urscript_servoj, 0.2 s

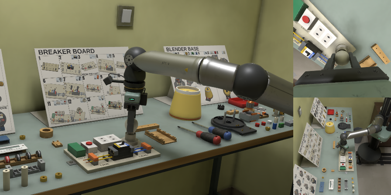R joints -25 69 -75 61 -116 -88 147, 702 -48 73, 0 0 -100, 1 -100 0, 43. Torso joints 416. Camera 601 1122 500, 5 -96 -27, -99 -7 9
servoj([-0.4367, 1.2043, -1.3093, 1.0641, -2.0177, -1.5330, 2.5588])
rq_move(156)
set_torso([0.416])

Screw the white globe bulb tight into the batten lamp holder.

servoj([-0.4377, 1.2049, -1.3084, 1.0661, -2.0166, -1.5338, 2.5655])
rq_move(165)
